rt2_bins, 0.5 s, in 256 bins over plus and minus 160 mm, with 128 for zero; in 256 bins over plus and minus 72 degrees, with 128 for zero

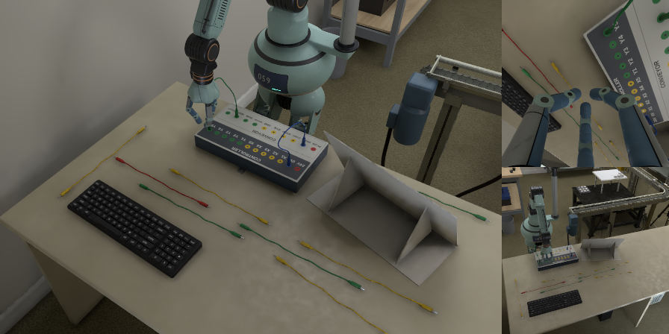R 470 -3 189, 6 -2 -100, -46 89 -4, 16, tips 0 -16 147, 14 8 147, -14 9 147. Base. Camera 1336 759 1147, -58 -39 -71, -56 83 0

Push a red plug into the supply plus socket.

0 178 63 126 98 116 109 226 128 128 128 128 128 128 128 128 128 128 128 128
